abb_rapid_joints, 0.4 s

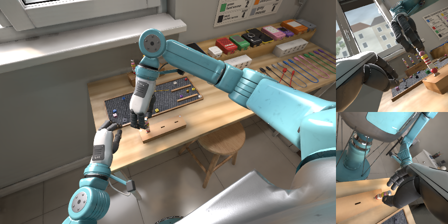R joints 64 30 -49 93 94 -98 -70, 449 -115 101, 1 0 -100, -58 82 0, 26, tips 15 26 124, 24 67 125, 6 67 125. L joints 12 16 -46 109 -59 -21 80, 484 -27 60, 64 -49 -59, -60 15 -78, 2, tips 15 -38 124, 21 -55 125, 4 -56 125. Torso joints 228. Base. Camera 166 -36 523, 52 -29 -80, -49 -87 0
T_ROB_R: MoveAbsJ [63.6,29.7,-49.3,93.4,93.6,-97.8,-70.5], vmax, fine, tool0;
T_ROB_R: g_MoveTo 25.9;
T_ROB_R: Set_thumb [15.2,26.4,124.3];
T_ROB_R: Set_index [23.6,67.3,125.2];
T_ROB_R: Set_middle [6.3,67.4,125.1];
T_ROB_L: MoveAbsJ [11.9,15.7,-45.8,108.9,-58.8,-21.1,80.4], vmax, fine, tool0;
T_ROB_L: g_MoveTo 2.3;
T_ROB_L: Set_thumb [14.9,-38.2,124.2];
T_ROB_L: Set_index [21.0,-55.3,125.3];
T_ROB_L: Set_middle [4.2,-55.6,125.4];
Set_torso [228.3];
Set_base [0.0,0.0,0.0];

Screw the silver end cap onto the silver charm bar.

T_ROB_R: MoveAbsJ [63.4,29.7,-49.4,93.3,93.5,-97.7,-70.7], vmax, fine, tool0;
T_ROB_R: g_MoveTo 18.2;
T_ROB_R: Set_thumb [15.1,31.3,124.6];
T_ROB_R: Set_index [23.7,62.8,125.3];
T_ROB_R: Set_middle [6.3,62.9,125.3];
T_ROB_L: Set_thumb [14.6,-38.5,124.3];
T_ROB_L: Set_index [21.0,-55.5,125.4];
T_ROB_L: Set_middle [4.3,-55.9,124.9];
Set_base [0.1,-0.2,0.0];
